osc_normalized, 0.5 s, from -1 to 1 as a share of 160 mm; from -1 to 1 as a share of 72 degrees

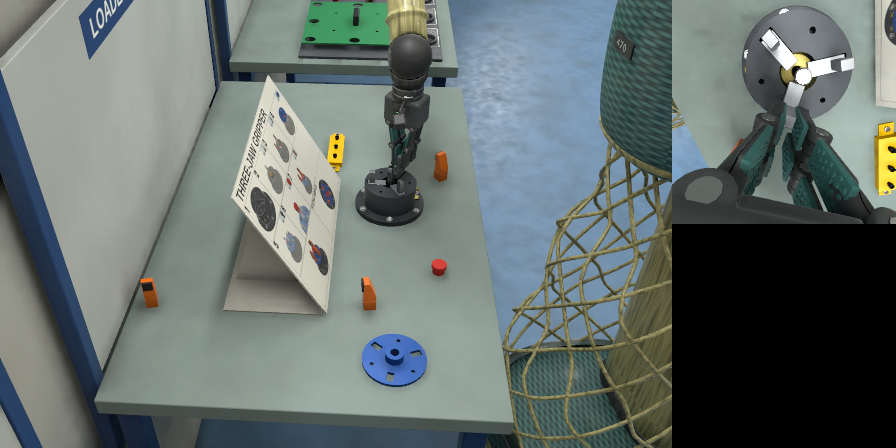R 495 -237 102, -1 0 -100, 74 -67 0, 9. Base. Camera 821 990 944, -11 -77 -63, -99 15 0

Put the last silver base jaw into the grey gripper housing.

[-0.002, 0.000, -0.042, 0.000, 0.000, 0.000, 0.99, 0.000, 0.000, 0.000]
